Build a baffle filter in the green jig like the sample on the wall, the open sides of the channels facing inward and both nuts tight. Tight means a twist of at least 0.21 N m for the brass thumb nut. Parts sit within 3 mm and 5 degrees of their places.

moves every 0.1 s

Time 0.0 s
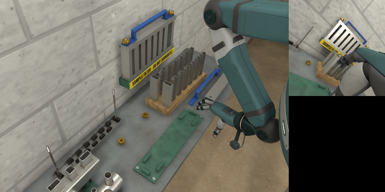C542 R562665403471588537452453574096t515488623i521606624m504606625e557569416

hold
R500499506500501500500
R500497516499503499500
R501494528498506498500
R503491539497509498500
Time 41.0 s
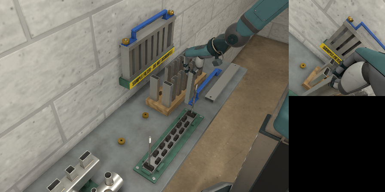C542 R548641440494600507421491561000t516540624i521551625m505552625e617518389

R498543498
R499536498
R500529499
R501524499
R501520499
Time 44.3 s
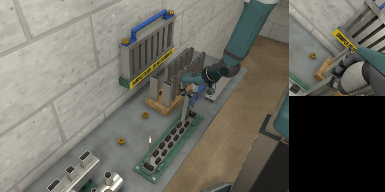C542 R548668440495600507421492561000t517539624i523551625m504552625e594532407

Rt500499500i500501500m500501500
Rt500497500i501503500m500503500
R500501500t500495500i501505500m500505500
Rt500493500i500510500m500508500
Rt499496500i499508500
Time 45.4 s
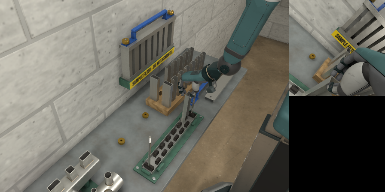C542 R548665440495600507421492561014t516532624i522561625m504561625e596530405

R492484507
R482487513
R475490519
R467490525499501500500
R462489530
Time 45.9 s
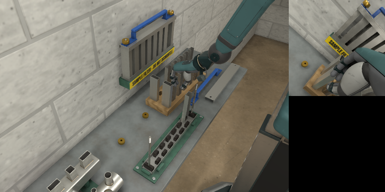C542 R538658447495600506421492561014t516532624i522561625m504561625e597529405

R460488532499501500500
R461488532
R465489528
R471492523500501501500
R479497517
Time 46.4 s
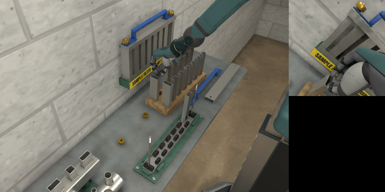C542 R519653462495600504422493562014t516532624i522561625m504561625e591535409

R487503511
R494511505
R498516501
R500512500500500500500
hold
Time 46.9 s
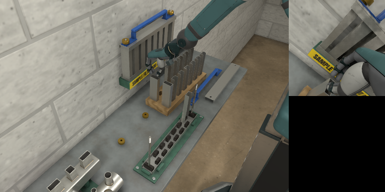C542 R515657465495600504422493562014t516532624i522561625m504561625e587540412

hold
hold
B496500500
B484500500
B468500500
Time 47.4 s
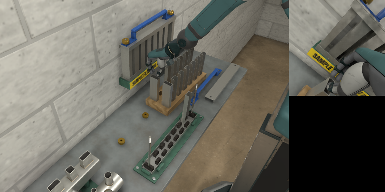C542 R516657466495600504422493562014t516532624i522561625m504561625e589540414

B454500501
R502500502 B448500502
B449500502
B457500501
B471500501
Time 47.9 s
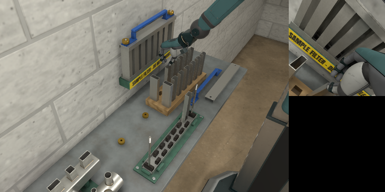C542 R531657487495600504422493562014t516532624i522561625m504561625e603540434

B487500500
hold
hold
hold
hold
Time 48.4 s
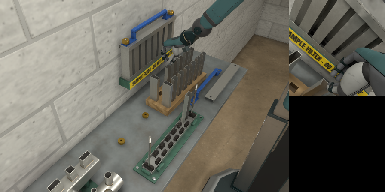C542 R533657489495600504422493562014t515532624i522561625m504561625e605540436

hold
hold
R496506501
R494513503
R494518503500499500500
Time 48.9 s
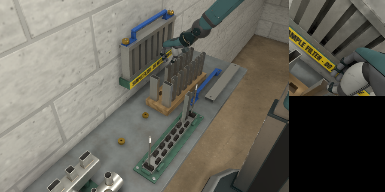C542 R532660490495600504422493562014t515532624i522561625m504561625e604542438

R496519501
R499519500
R501517500
R501511500
hold
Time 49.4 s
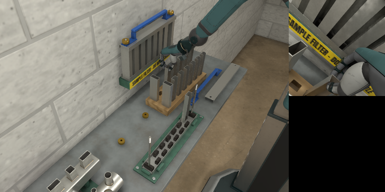C542 R531669490495600504422493562014t515532624i522561625m504561625e600547440

hold
hold
Rt500504500i500496500m500496500
hold
Ri500496500m500496500
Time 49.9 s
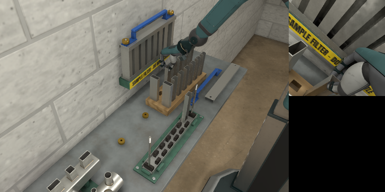C542 R531669490495600504422493562010t516534624i522559625m504560625e600547440

Rt500503500i500496500m500495500
Rt499503500i500496500
Ri500495500m500495500
Rt500503500i500496500m500496500
Rt500500501m500499500
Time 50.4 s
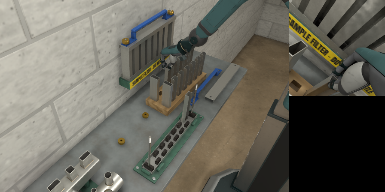C542 R531669490495600504422493562000t515538624i522553626m504553626e600547440

Rt501509497i499495497m500498498
Rt502519493i498489495m500495497
Rt503525488i498486493m500493496
Rt503523489i499485493
Rt503523490i499484493m501491496
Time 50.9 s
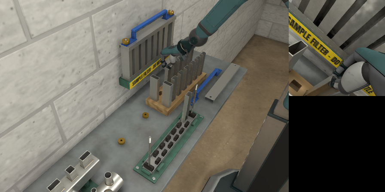C542 R531669490495600504422493562000t515541623i522551625m503552625e600547440

hold
Rt503524489
hold
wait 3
R499500498t504525489i492485492
hold
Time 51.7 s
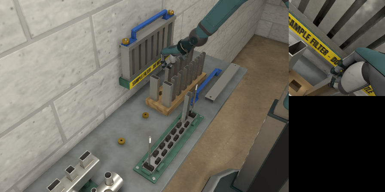C542 R531669490495600504422493562000t515540624i524550625m504552625e600547440

hold
hold
hold
R500490500
R500481500
R501474499
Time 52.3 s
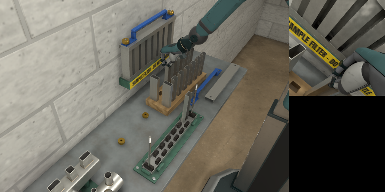C542 R531665490495600504422493562000t515540624i522550625m504552625e601545439

R502472498
R504469497
R505466496
R505459497
R504453498
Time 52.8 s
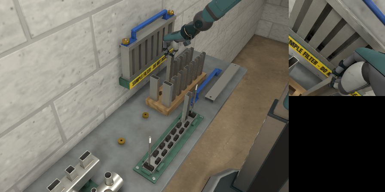C542 R533648489494600505422493562000t515540624i522550625m504552625e609535433

R503449498
R503449496i498485493
R507455491
R513464485
R521474477500499500500i503485493
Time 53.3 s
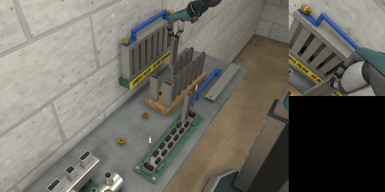C542 R536625485494600504422493562000t516540624i517551625m504550624e621524423

R527480471
R533486466500499500500
R536490463499499499500
R536492464499498499500
R534492467t502523489i503484493m500494497
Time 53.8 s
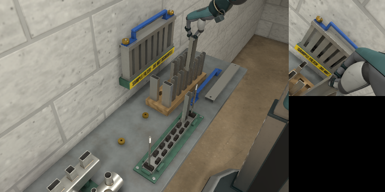C542 R551618470494600504420492560000t516541624i517552625m504550624e639516408

R528494473
R520496480
R511498489
hold
Rt501523489i503483492
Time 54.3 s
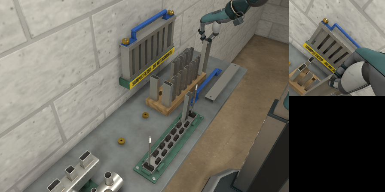C542 R562615459494600504420493559000t516541623i517552625m503550625e650514401

R499500500
B501500500
B509500500
Rt500523489m501494496 B521500501
B529500501
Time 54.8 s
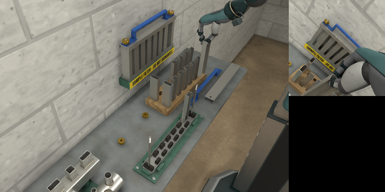C542 R560615457494600503420493559000t516541624i519552625m503551625e647514398

B526500500
hold
R503499503500500500500t499523489
hold
hold
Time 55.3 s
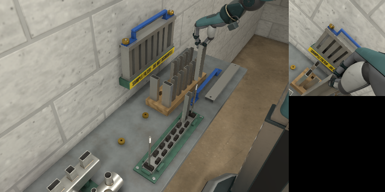C542 R557615451494600503419493559000t516541623i519552625m504551625e643514392

hold
hold
hold
R494499493500497500500t498522489
R486500483500494500500
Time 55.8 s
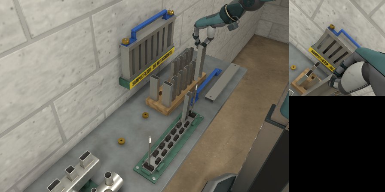C542 R555615450494600504419493558000t515541623i519552625m504551625e643514392

R478501474501491501500
R475502469500490501500
R476507468500490501500
R479516469500491501500
R484527475500493501500
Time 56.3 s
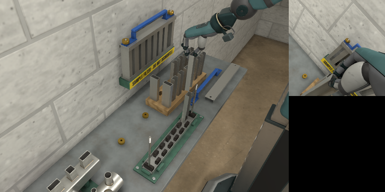C542 R544619436492600504410492543000t515540623i519552625m504551625e638515394

R489537482499496501500
R494546489499498501500
R498551494
R499551498500499500500t498523490i500484493
R500547499
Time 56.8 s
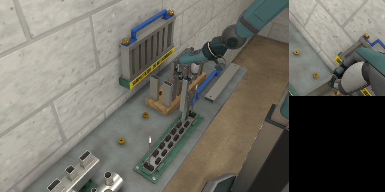C542 R541642431492600503409491540000t515540623i520552625m504551625e619520402

R501539499
R501531500i499486494m501492496
R500525500
R500521500i497489494
R500512500i495493496m501489494
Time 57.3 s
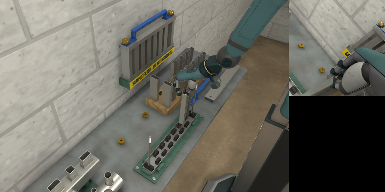C542 R541658431492600503408491539000t511540623i525548624m503554626e605527408

R501504500
Rt505522490i497489495
hold
Rt507522490i499487494
hold
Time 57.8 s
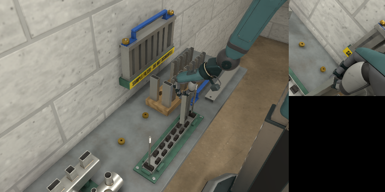C542 R541660430492600503408491539000t509541623i520550625m503554626e604528408

R500497500
R500492500
R500491500
Rt507522490i497489495
hold
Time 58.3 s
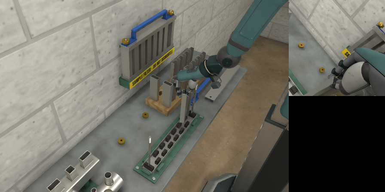C542 R541657430492600503408491539000t510541623i522550625m503554626e606527407

hold
Rt508522490i498487494m502488494
hold
hold
R500499501t509522490i500486494
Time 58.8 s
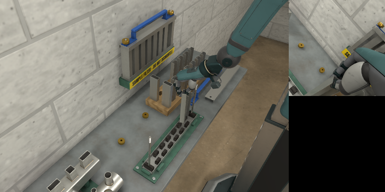C542 R541657430492600503408491539000t511541623i519551625m503553626e606527407

hold
hold
Rt508523490i503484493m501491495
R500500500 B501500500
B508500500
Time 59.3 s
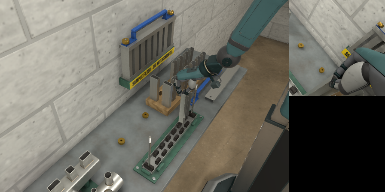C542 R541657431492600503409491539000t513540623i518551625m504552625e606527407

B521500500
R499500498500500500500 B536500500
B548500500
B556500501
B561500501
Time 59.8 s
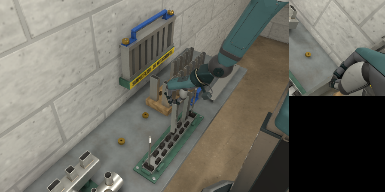C542 R530657415492600503409491539000t513540623i518551625m504552625e594527392

B561500501
B556500500
B548500500
B537500500
B523500500
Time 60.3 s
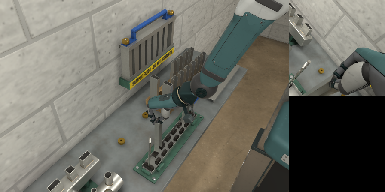C542 R514657393492600503408491539000t513540623i518551625m504552625e578527370

hold
hold
hold
Rt505523490
hold
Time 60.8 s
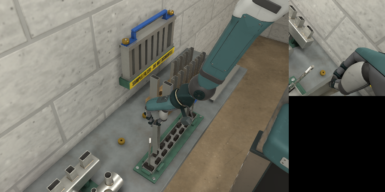C542 R513657391492600503409491539000t513540623i518551625m504552625e577527368

hold
hold
R504499508500502500500
R508499517500505500500
R514499528501508501500
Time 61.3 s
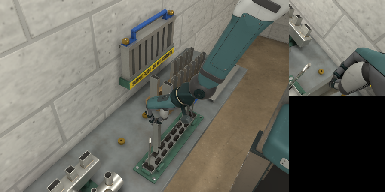C542 R514657394492600503410491542000t513540623i518551625m504552625e578526369

R519499535501509501500
R523499539501511501500
R527499542501512501500
R531499543501513500500
R533499542501513500500
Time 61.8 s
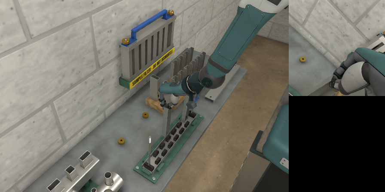C542 R526657414491599506420489559000t513540623i518551625m504552625e583526377

R532499538502512500500
R530499533502511500500
R526499526501509500500
R520500519501506500500
R512505511501503500500
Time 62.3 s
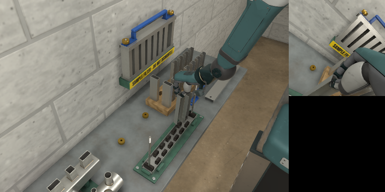C542 R539657429491599509432487572000t513540623i518551625m504552625e588526382

R506510505
R503508502500501500500
hold
R501500500
Ri501483492
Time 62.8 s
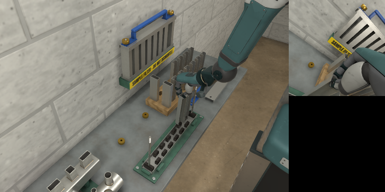C542 R540659430491599510433487573000t513540623i518551625m504552625e587528385

hold
R500500500501499499500i500485493
R500500499501498498500i497490496
R501499499501498498500i496492496
R500499499501498499500i497490495
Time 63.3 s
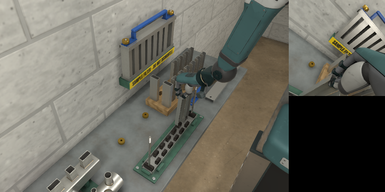C542 R541660430493599510431487572000t515540624i522552626m504552625e587528385

R500502499501498499500t502522490i498485493
R500504499
R500505500500500500500
R500505500
R500505500
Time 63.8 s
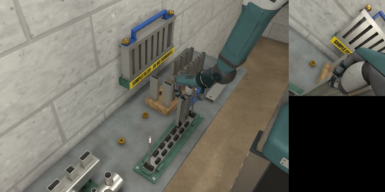C542 R541662430494599511430487570000t515541623i520553625m504552625e585529386

R500505500
R500505500
R501505500
R500499500
Rt502521491i499483493
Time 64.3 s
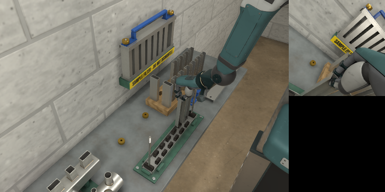C542 R541662430493599511430487570000t515541623i520553626m504552625e585530387

hold
hold
Ri497487493
hold
R500499500
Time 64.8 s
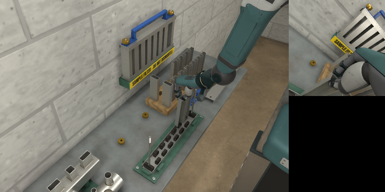C542 R541662430493599511430487570000t515541624i519553625m504552625e585530387

R500496499i500483492
R500495499i501481492
hold
R500499500t501521490i499484492
Ri500482491
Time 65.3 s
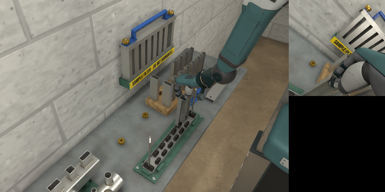C542 R541661430493599511430487570000t515541624i521552625m504551625e586529386

Ri499485493
R500497500t501521491i497493497m501492495
R500493500t501520492m501493496
R500492500t501518493
Rt501517493i498490496
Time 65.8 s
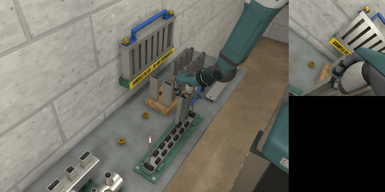C542 R540659430493599511430487570000t515541624i522552625m504552625e587527384

Rt501516494
hold
Rt501516494i498491496
R501499500t505517493i499503500m500494496
Ri499504500
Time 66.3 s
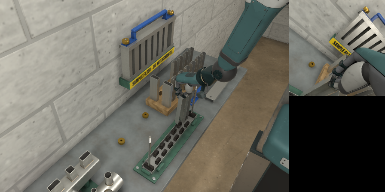C542 R541659430493599511430487570000t515540624i522552625m504552625e587527384

Rt505516494i499501500
Rt501512495i499495498
Rt498510496i499495498
Rt495509496i499495498m501495497
hold
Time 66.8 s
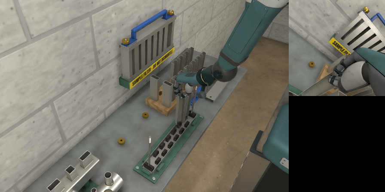C542 R541659430494599511430487570000t519546622i521560626m504552624e587527384

hold
hold
hold
R497497498500499500500
R493494495500498500500
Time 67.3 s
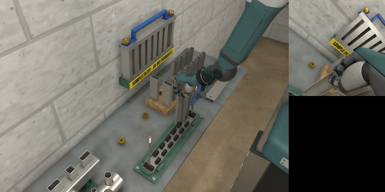C542 R540658429493599511429487570000t518546622i520560626m504552624e587527384

R484495489500495500500
R476498482500492500500
R468500474501489501500
R462499468501487501500
R460499462500486501500
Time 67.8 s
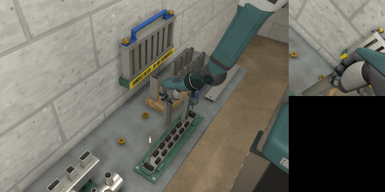C542 R527657420491599512420486558000t518546622i520560626m504552624e583527379

R460499459500486501500
R461499456500486501500
R464500454500486501500
R466499452500486501500
R469499450500487502500
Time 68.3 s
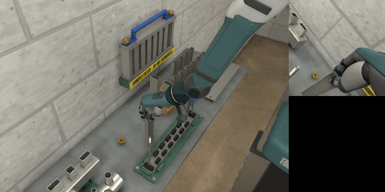C542 R507657396488599510407485534000t518546622i520560626m504552624e575529371

R472499450500487502500
R476500453500488501500
R481500460500490501500
R487500469499493501500
R493499482499496500500
